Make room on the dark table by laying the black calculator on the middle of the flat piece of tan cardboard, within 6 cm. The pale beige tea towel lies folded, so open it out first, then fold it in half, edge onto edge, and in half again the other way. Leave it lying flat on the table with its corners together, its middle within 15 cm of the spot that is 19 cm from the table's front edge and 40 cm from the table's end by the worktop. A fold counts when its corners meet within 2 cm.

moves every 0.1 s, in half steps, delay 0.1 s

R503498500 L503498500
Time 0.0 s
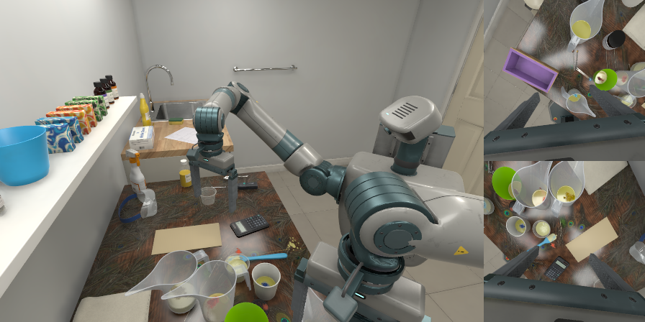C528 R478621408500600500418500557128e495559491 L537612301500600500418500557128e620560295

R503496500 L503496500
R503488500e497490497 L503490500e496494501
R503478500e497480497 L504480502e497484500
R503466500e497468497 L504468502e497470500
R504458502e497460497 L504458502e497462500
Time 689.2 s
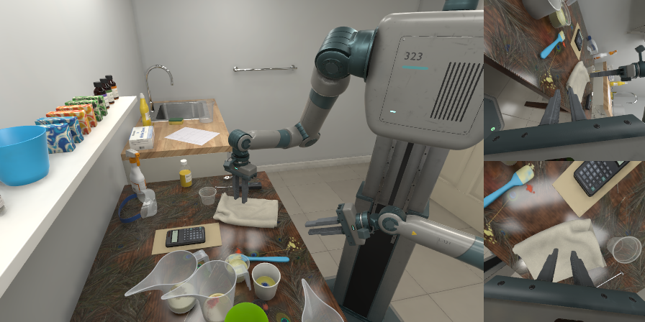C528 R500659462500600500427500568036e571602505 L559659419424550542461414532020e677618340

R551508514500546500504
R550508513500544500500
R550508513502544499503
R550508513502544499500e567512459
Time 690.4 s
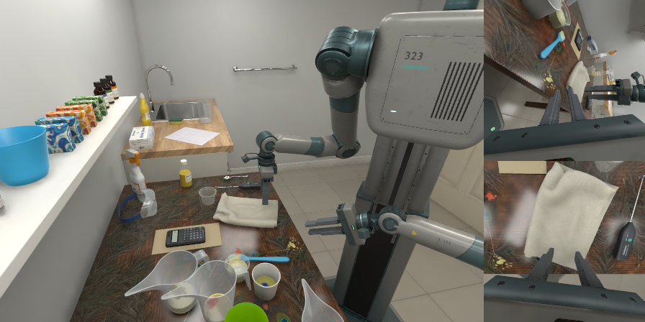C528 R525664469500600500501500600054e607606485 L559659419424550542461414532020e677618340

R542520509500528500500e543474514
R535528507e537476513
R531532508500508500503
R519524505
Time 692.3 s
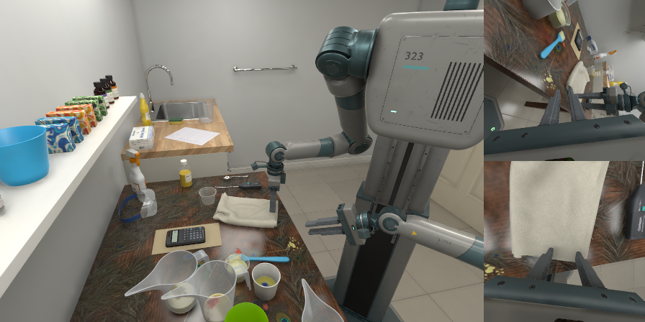C528 R534675471501600500517500599057e617601485 L559659419424550542461414532020e677618340

R501498504500500500496
R502500506
R501498507500500500496
R501500507
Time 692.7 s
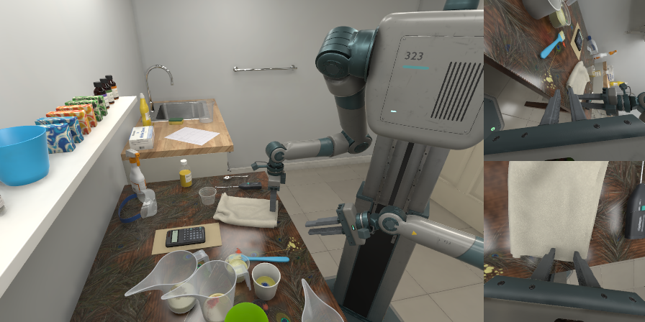C528 R535675471501600500517500599047e617600486 L559659419424550542461414532020e677618340

R501498507498500501497
hold
hold
hold
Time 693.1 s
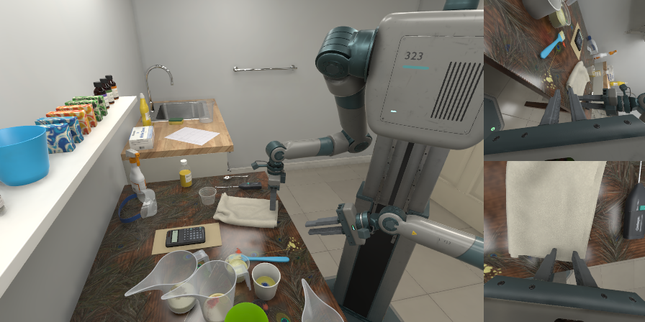C528 R535675472500600500517500599040e617600487 L559659419424550542461414532020e677618340

R502502499
R500504500
R500504500500500500503
R501502502502500499497
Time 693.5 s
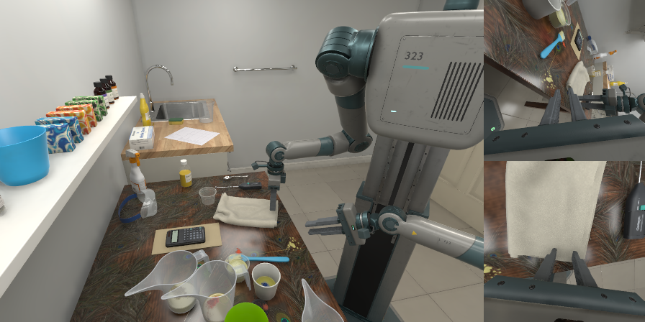C528 R535676472500600500517500599040e618600487 L559659419424550542461414532020e677618340

hold
R503500503500500500494
R502498506
R502498509500500500495
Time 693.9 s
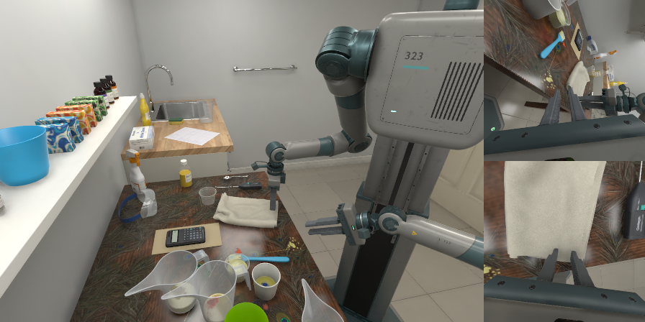C528 R535676473501600500517500599032e617600487 L559659419424550542461414532020e677618340

R502498509
R501500507
hold
hold
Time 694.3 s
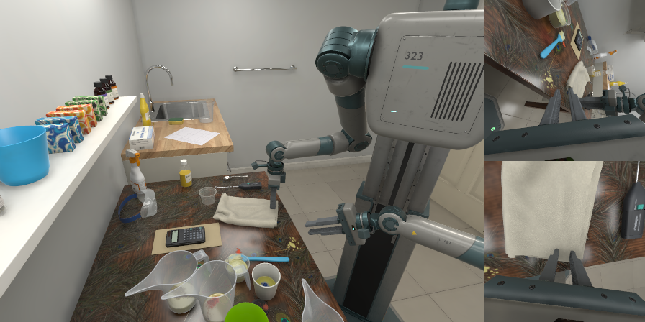C528 R535676474501600500517500599027e618599487 L559659419424550542461414532020e677618340

hold
R501488502
R500480503500498500506
R498478510496494501500
R496484517493488501507
